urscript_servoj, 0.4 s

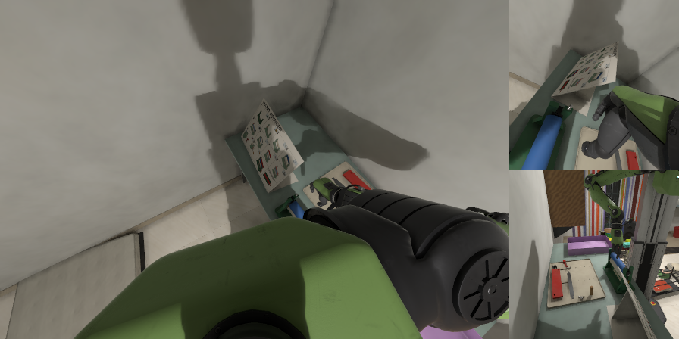R joints -57 60 132 -45 60, 229 -312 251, -9 -4 -100, 100 -2 -9, 26, tips 15 18 124, 15 75 125, 6 44 75, -10 40 66. Torso joints 935. Base. Camera 110 -18 909, 42 -13 -90, -29 -96 0
servoj([-0.9875, 1.0466, 2.3096, -0.7892, 1.0422])
rq_move(185)
set_thumb([0.015, 0.018, 0.124])
set_index([0.015, 0.075, 0.125])
set_middle([0.006, 0.044, 0.075])
set_ring([-0.010, 0.040, 0.066])
set_torso([0.935])
set_base([0.000, 0.000, 0.0000])

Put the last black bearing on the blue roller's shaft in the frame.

servoj([-0.9895, 1.0482, 2.3087, -0.7872, 1.0433])
rq_move(184)
set_ring([-0.010, 0.040, 0.067])
set_base([0.031, -0.003, -0.2217])
